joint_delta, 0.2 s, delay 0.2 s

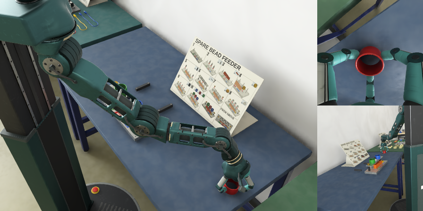R joints -7 40 48 -14 -50 -157, 651 50 20, 0 0 -100, -98 18 0, 53, tips 0 -35 145, 30 17 141, -30 17 142. Torso joints 721. Base. Camera 602 -671 1078, -22 69 -69, 96 30 -1

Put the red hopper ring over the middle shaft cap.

R493476568503455495485t500510497i488494496m511493496 B500500500
